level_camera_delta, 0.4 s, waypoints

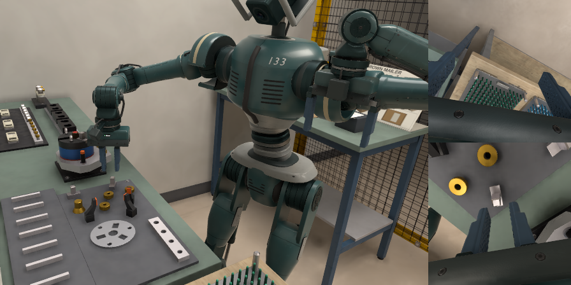R -274 467 912, 0 100 0, -99 0 -11, 26. L 264 234 668, 0 100 0, 77 0 -64, 110. Base. Camera 536, 2 38 93, 100 -6 0

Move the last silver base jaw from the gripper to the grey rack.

R450436545500450500500 L500500500 B500500500
